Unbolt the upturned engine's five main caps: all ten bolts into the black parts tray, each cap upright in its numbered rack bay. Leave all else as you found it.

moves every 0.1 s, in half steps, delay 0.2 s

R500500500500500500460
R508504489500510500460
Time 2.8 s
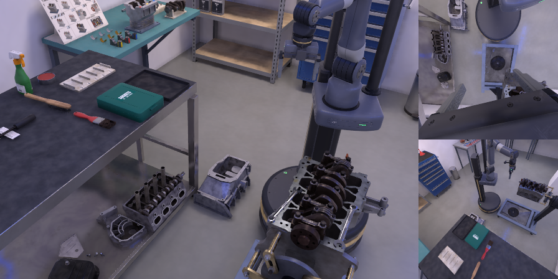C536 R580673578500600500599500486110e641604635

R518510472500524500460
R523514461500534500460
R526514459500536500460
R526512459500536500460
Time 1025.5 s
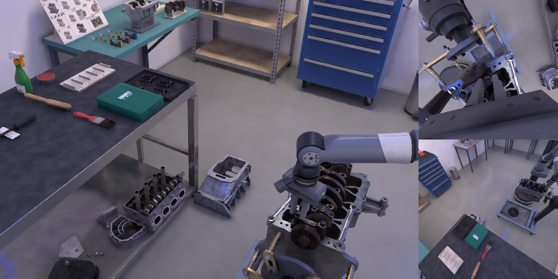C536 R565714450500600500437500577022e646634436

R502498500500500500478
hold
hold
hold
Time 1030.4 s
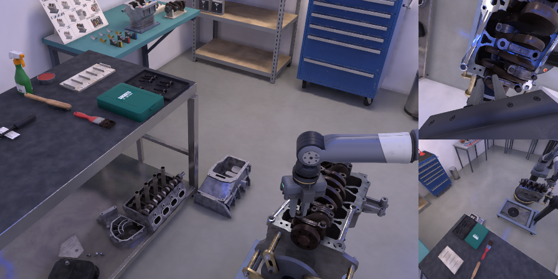C536 R565714450500600500599500485022e646634436

R502500500500608500500
R502498500500608500500
R504498501500608500500
R504498501500608500500
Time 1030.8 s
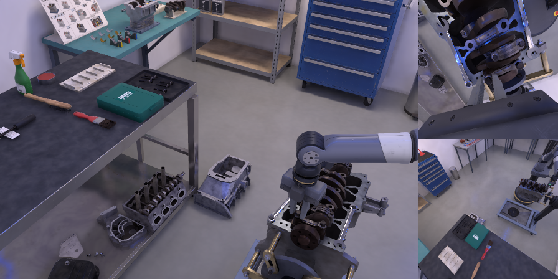C536 R565714450500600500565500424022e646634436

R504498501500608500500
R502498500500610500500
R502498500500606500500
R502498500500608500500
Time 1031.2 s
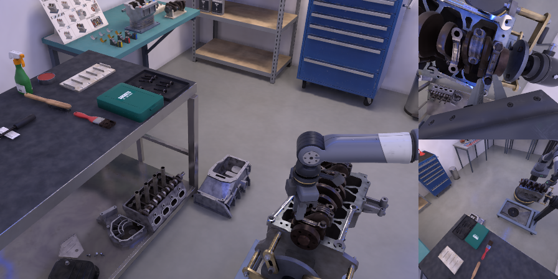C536 R565714450500600500490500400022e646634436

R502498500500608500500
R504498501500608500500
R504498501502608500500
R504498503502608502500
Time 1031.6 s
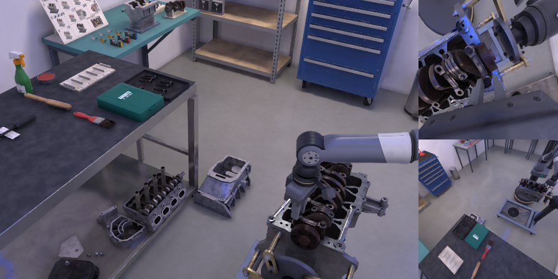C536 R565714450501600500421500438022e646634436

R502498502500606502500
R502498502500608500500
R502498500500608500500
R502498498500608500500
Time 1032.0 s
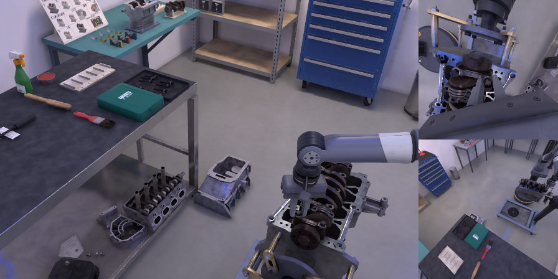C536 R565714451500600500401500513022e646634436

R504498501500608502500
R504498501500584502500
R504498501500540500500
R502498500
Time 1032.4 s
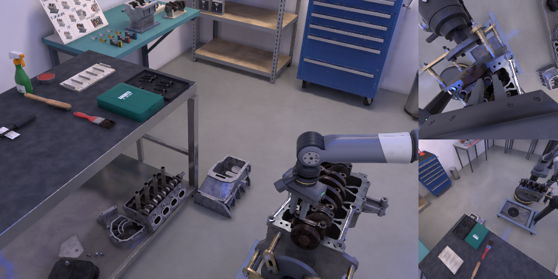C536 R565714451500600500439500579022e646634436

hold
R502498500500500500478
hold
hold
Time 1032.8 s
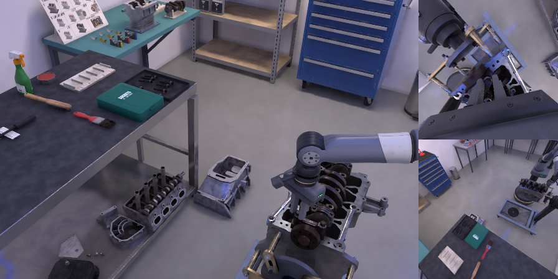C536 R565714451500600500440500580022e646634436

hold
hold
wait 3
R502498502500454502500
R502498502500410502500
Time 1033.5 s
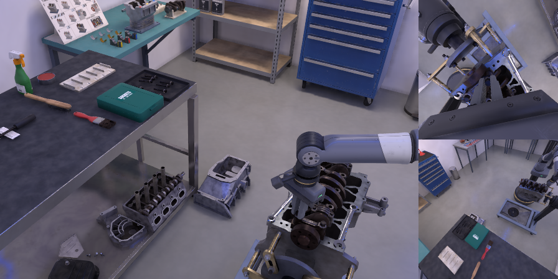C536 R565714450501600500440500580013e646634436

R502496502500392500500
R501496504500390500500
R499496504500390502500
R499496504500392502500
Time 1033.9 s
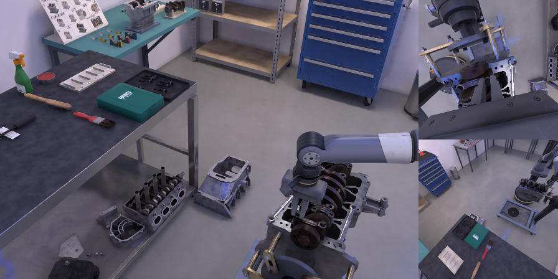C536 R566714450501600500402501520013e646634436

R499496504500390502500
R499496504500392500500
R499496504500390500500
R498496502500392502500
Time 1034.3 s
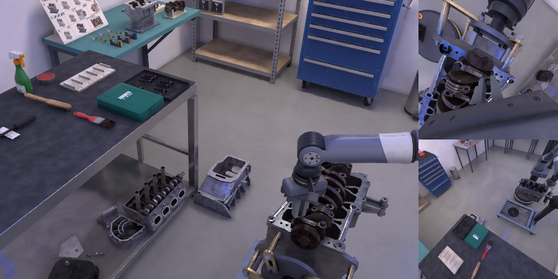C536 R566714450500600500412500452013e646634436

R498496502500390502500
R498498502500392502500
R498496502500390502500
R498496502500390502500
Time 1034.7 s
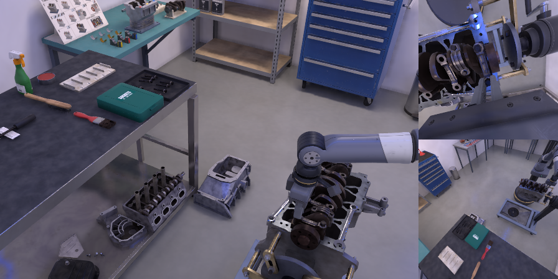C536 R566714450501600500474500404013e646634436

R498496502500392502500
R498496502500392502500
R498496500500390502500
R498496500500390502500
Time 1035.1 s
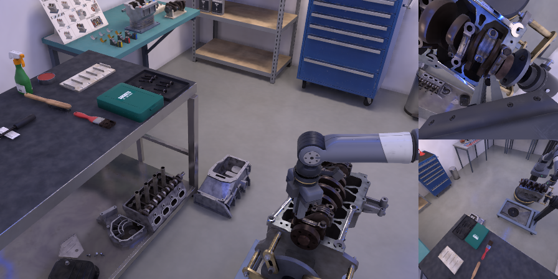C536 R566714451501600500559500419013e646634436

R498496500500392500500
R498496498498390500500
R498496498498390502500
R498496498500390502500
